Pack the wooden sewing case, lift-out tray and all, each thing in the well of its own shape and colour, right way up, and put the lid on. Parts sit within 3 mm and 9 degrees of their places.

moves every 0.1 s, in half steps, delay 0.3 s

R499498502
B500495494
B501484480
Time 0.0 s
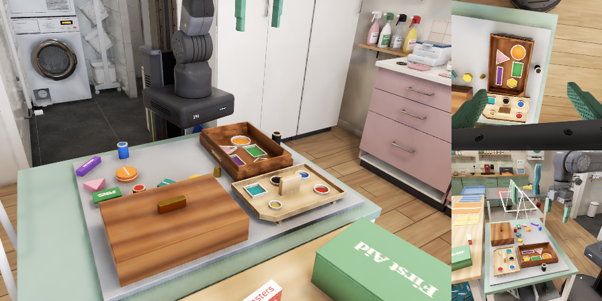C528 R521528461500600500575500566110e484453544

R496500499 B502470463
B502458449
B502451441
B502452441
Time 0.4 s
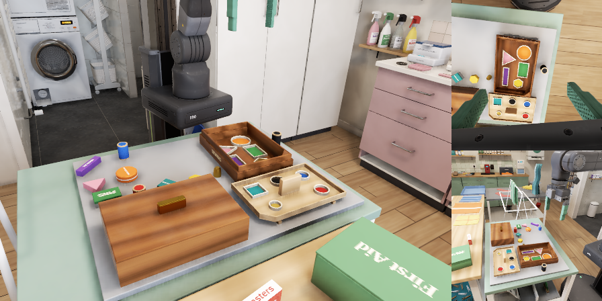C528 R514527456500600500578501563110e482453542

B502458448
B501469461
B501483479
hold
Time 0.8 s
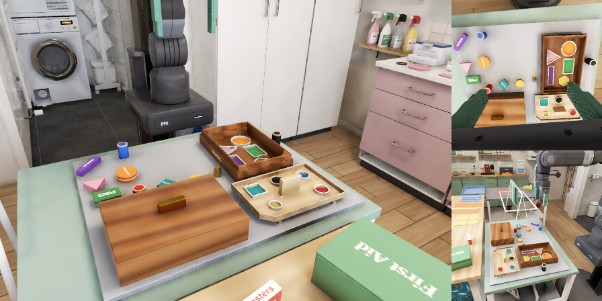C528 R476528434500600500588500548110e461453526

hold
hold
hold
hold
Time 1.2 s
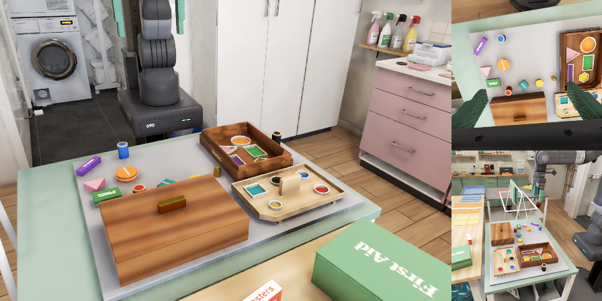C528 R464527430500600500590500544110e451453520

hold
R498500500
R490508494
R480520484500502500500
R464534472500508500500
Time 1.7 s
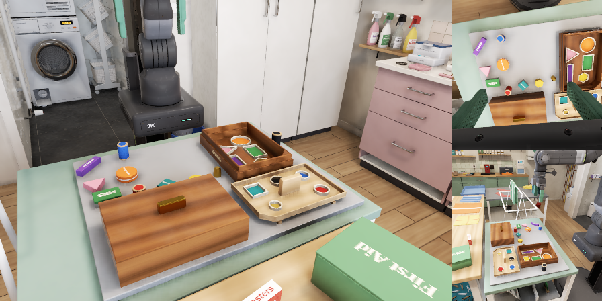C528 R464528430500600500590500544110e451453520

R452544462500512500500
R444552456500516500500
R439558451498520500460
R439562451498522500460
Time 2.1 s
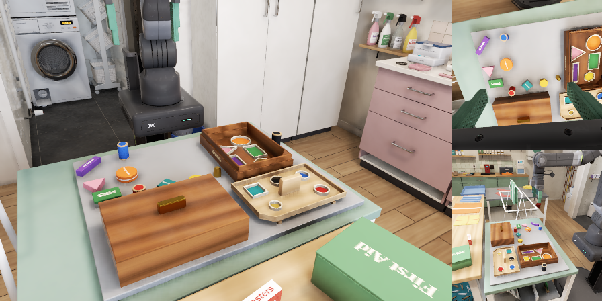C528 R460532426500600500591500541110e451454516

R442564454498522500460
R444570458500520500460
R449574461500520500472
R454580464498522500500
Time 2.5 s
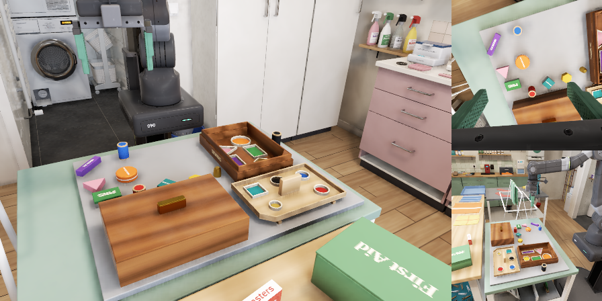C528 R447545415500600500596500528104e449458503

R462584470499522502500
R470588478499520502500
R478588485498520500500
R486576491498514500500
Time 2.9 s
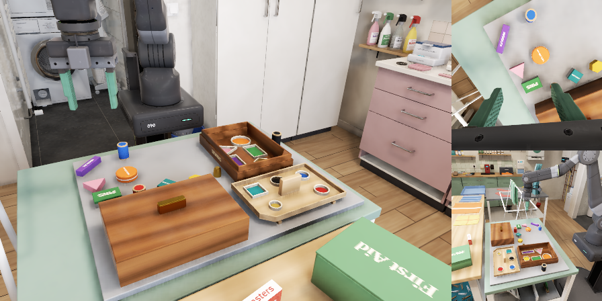C528 R436561406501600500599499512055e447464489

R493562496500508500500
R498546500500504500500
R500530502
R500512502
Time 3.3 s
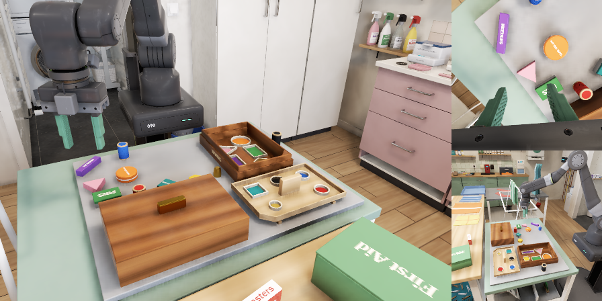C528 R430580401500600500600500498054e445472478

R500502502
hold
hold
hold
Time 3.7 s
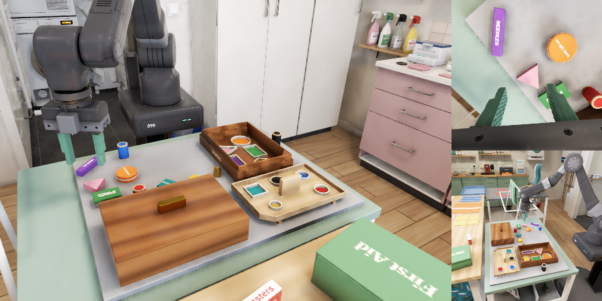C528 R430588401500600500600500496054e445474474

hold
R501496504
hold
R501498504
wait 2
R503508503
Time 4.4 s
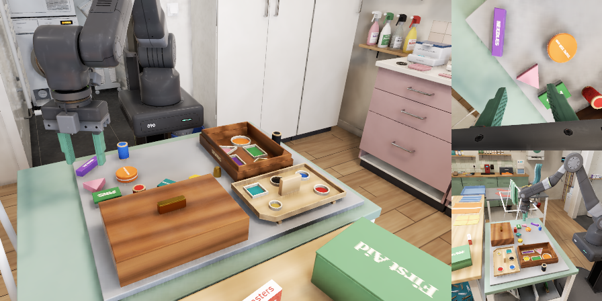C528 R430588401500600500600500496054e445474475

R503520503
R503534503
R501542504
R501540504
R500534502
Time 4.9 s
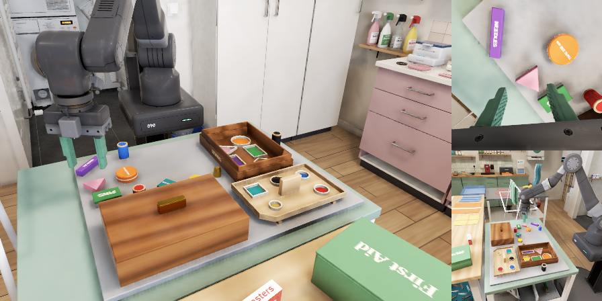C528 R430591401500600500600500496054e445475474

R500526502
R500518502
R500508502
hold
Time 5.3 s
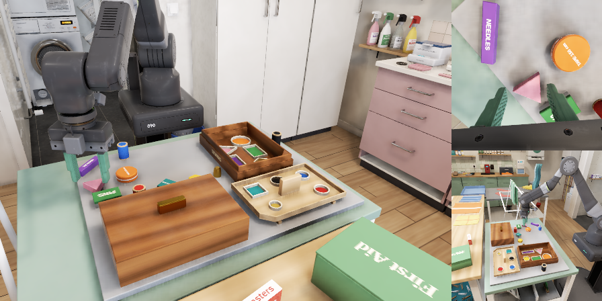C528 R430600401500600500600500496054e445479469

hold
R500498502498500500478
hold
hold
hold
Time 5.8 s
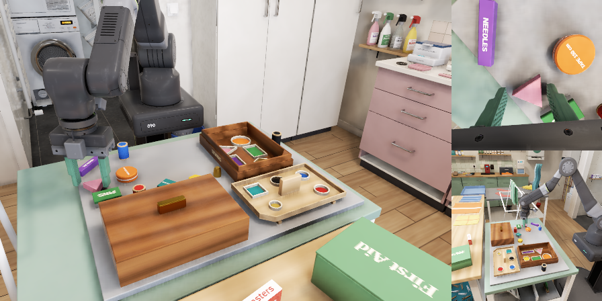C528 R430602402500600500600500496054e445480468

hold
hold
R502490501
R502474501500500500504
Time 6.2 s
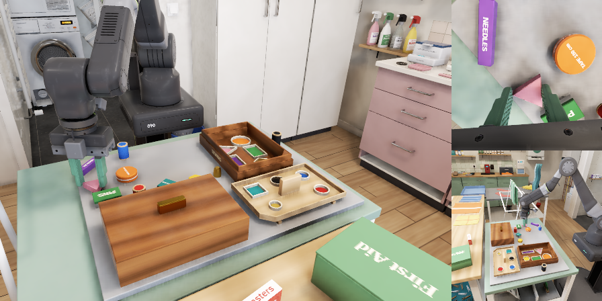C528 R430602401500600500600500496039e445480468

R506452507500502500500
R513432513500504500500
R532426521500508500500
R556432534500514500500
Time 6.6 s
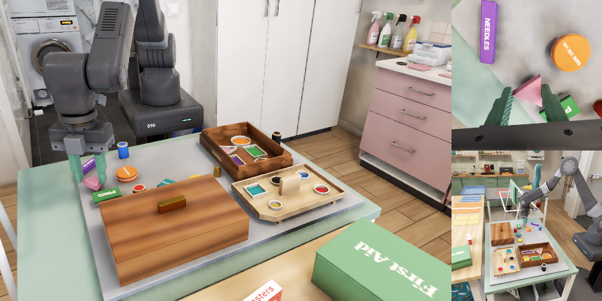C528 R431598401500600500600500496039e445479469

R572446544500518500500
R580462550500518500500
R583476554502518500500
R585484553501520498500
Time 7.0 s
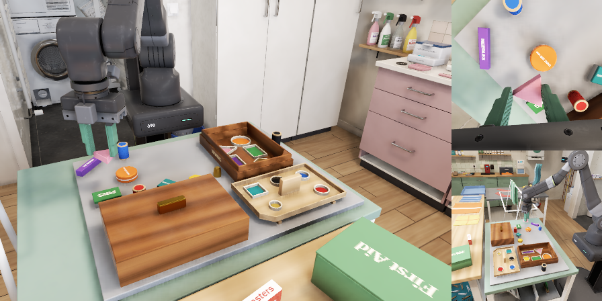C528 R440583407500600499599500488039e448471480

R587490553500520498500
R587496555500520500500
R588498557500518500500
R585500555500518498500
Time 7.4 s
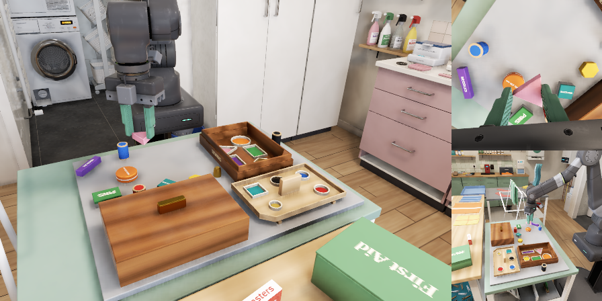C528 R458579418500600500596500473039e455464491

R585504553501520498500
R585506553501520498500
R585510553500518500500
R583516552500516500500
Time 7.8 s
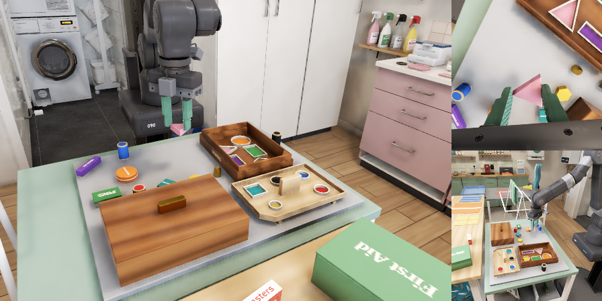C528 R477579430500600499592500460039e462461499

R573526546500514498500
R556532536500510498500
R534534523
R515530511
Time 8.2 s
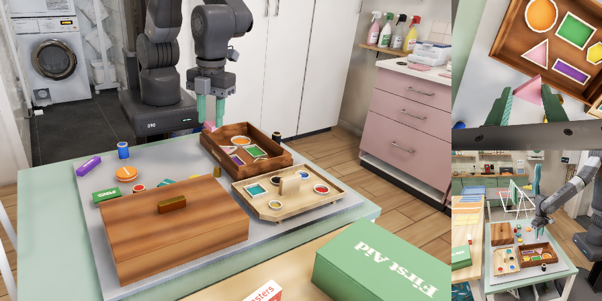C528 R495582441499600500585501448039e469461505

R503520503
R499508502
hold
hold
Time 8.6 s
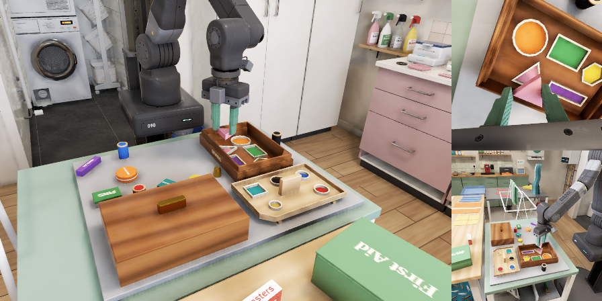C528 R502589445500600500584500445039e475463504

R498498500
hold
hold
R496500499
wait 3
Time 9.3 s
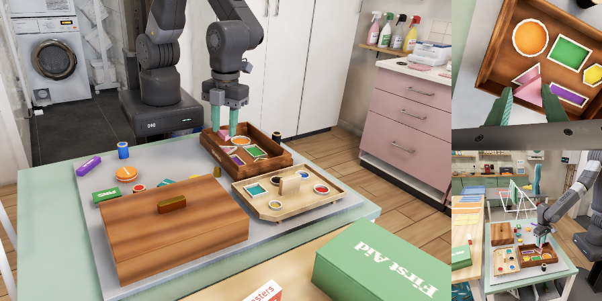C528 R502590445500600500584500445039e476463503

R500512502
R501528504
R501536504
R499534502
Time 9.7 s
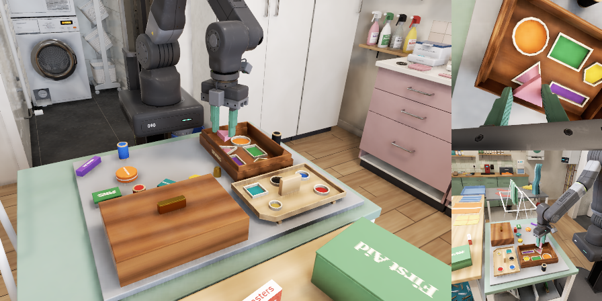C528 R502590445500600500584500445039e476463503

R498530500
R498522500
R499512502
R499502502500500500515
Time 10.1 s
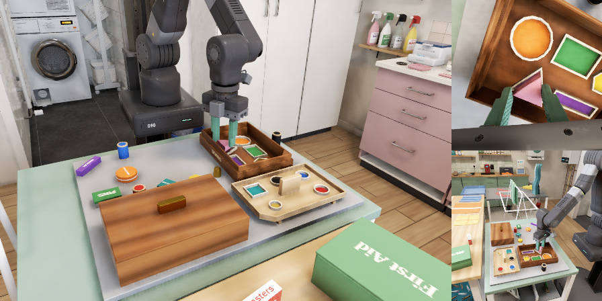C528 R502598445500600500584500445039e479466499

R499502502500500500507
hold
hold
R500498500
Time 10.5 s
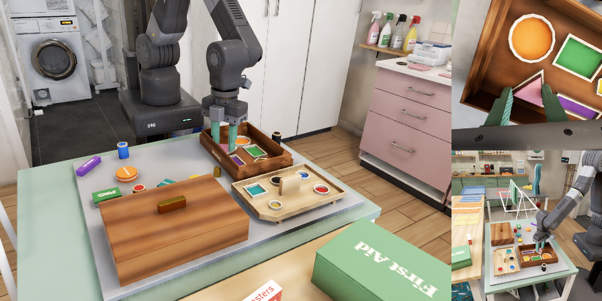C528 R502600445500600500584500445039e481468497

hold
R499494502
R499480502
R498462500
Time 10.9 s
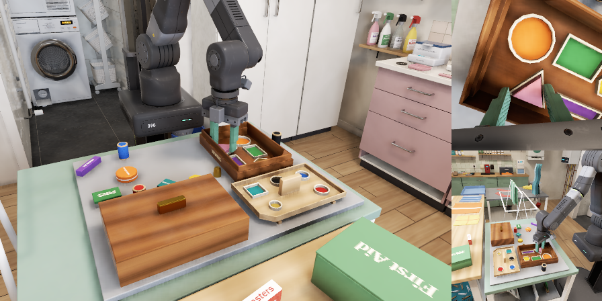C528 R502601445500600500584500445046e481468497

R498448500
R494444499500500500516
R474456488
R452472473
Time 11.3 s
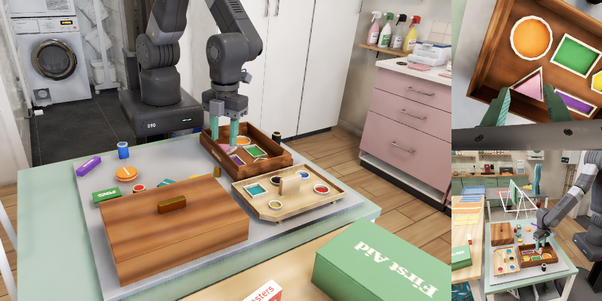C528 R502595445500600500584500445046e479466499

R428486460500498500500
R412494451500496500500
R405498449500496500500
R405500447500496500500
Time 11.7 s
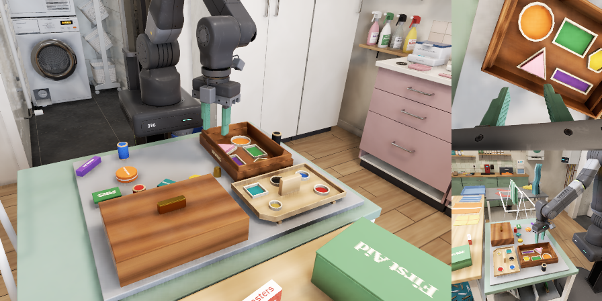C528 R495587441500600500584500445057e473462503

R405500447500496500500
R405500447500496502500
R405502447499494502500
R407504448
